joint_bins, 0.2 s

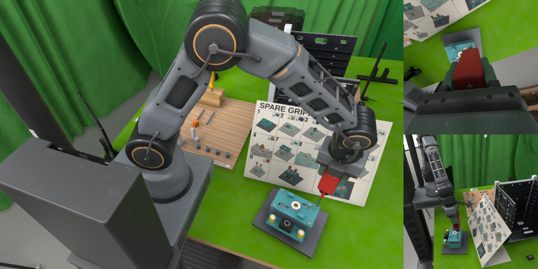R joints 76 25 108 13 44 -72, 195 -431 280, 17 -4 -98, -23 -97 0, 42. Torso joints 592. Base. Camera -291 -300 851, 63 31 -71, 37 -93 -7

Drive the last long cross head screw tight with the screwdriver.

128 128 128 128 128 128 87 128 128 128 128
